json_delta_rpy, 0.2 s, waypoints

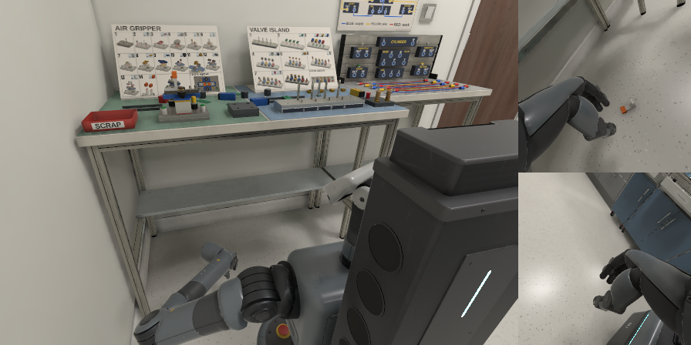R 277 -449 381, 0 0 -100, -79 -61 0, 36, tips 17 21 124, 26 73 124, 6 73 124, -13 40 67. L 500 244 160, -5 0 -100, -84 53 4, 36, tips 17 -21 124, 26 -73 125, 6 -73 125, -13 -40 67. Base. Camera -317 320 1104, 85 -21 -48, -24 -97 1

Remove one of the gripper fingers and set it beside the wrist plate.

{"right": {"position": {"x": 0.0, "y": 0.0, "z": -0.1}, "grip": 0.38, "thumb": {"thumb_x": 0.1, "thumb_y": -0.2, "thumb_z": 0.0}, "index": {"index_x": -0.2, "index_y": 0.1, "index_z": 0.0}, "middle": {"middle_x": 0.0, "middle_y": 0.1, "middle_z": 0.0}, "ring": {"ring_x": -0.2, "ring_y": -0.6, "ring_z": -0.2}}, "left": {"position": {"x": 12.8, "y": -10.8, "z": -12.9}, "rotation": {"roll": 0.5, "pitch": -1.4, "yaw": 6.9}, "thumb": {"thumb_x": 0.1, "thumb_y": -0.2, "thumb_z": -0.2}, "index": {"index_x": -0.1, "index_y": 0.7, "index_z": 0.2}, "middle": {"middle_x": 0.0, "middle_y": 0.5, "middle_z": -0.2}, "ring": {"ring_x": 0.0, "ring_y": 0.7, "ring_z": 0.0}}, "base": {"forward": 0.1, "left": 0.0, "turn_left": 0.0}}
